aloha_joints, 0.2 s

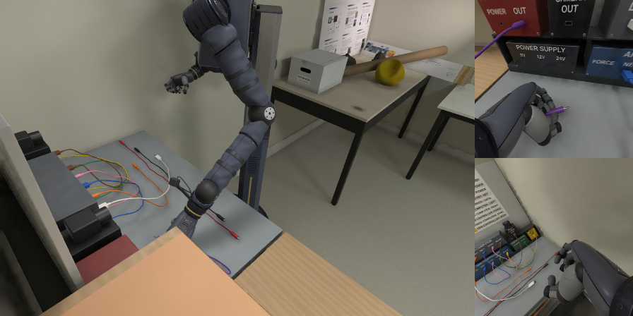R joints -42 4 11 125 73 -54 -9, 280 -122 223, 3 85 -53, 100 -4 0, 15, tips 17 25 106, 18 68 107, 6 44 74, -10 40 66, -21 39 59. L joints -38 3 43 83 54 -14 21, 152 549 19, 53 -9 -84, -13 -99 3, 1, tips 18 -34 106, 18 -56 108, 7 -44 66, -10 -41 59, -21 -40 54. Torso joints 882. Base. Camera -91 1106 786, 4 -81 -59, -99 -9 6
[-0.665, 0.044, 0.756, 1.447, 0.942, -0.239, 0.372, 0.01, 0.018, -0.034, 0.106, 0.018, -0.056, 0.108, 0.007, -0.044, 0.066, -0.010, -0.041, 0.059, -0.021, -0.040, 0.054, -0.728, 0.068, 0.192, 2.186, 1.274, -0.947, -0.152, 0.16, 0.017, 0.025, 0.106, 0.018, 0.068, 0.107, 0.006, 0.044, 0.074, -0.010, 0.040, 0.066, -0.021, 0.039, 0.059, 0.882, 0.000, 0.000, 0.000]

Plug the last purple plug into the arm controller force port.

[-0.582, -0.044, 0.886, 1.505, 0.782, -0.376, 0.483, 0.00, 0.018, -0.037, 0.105, 0.019, -0.053, 0.106, 0.007, -0.044, 0.068, -0.010, -0.041, 0.059, -0.021, -0.040, 0.055, -0.728, 0.068, 0.191, 2.187, 1.272, -0.947, -0.152, 0.15, 0.018, 0.025, 0.107, 0.018, 0.068, 0.107, 0.006, 0.043, 0.073, -0.010, 0.040, 0.066, -0.022, 0.039, 0.059, 0.881, 0.000, 0.000, 0.000]
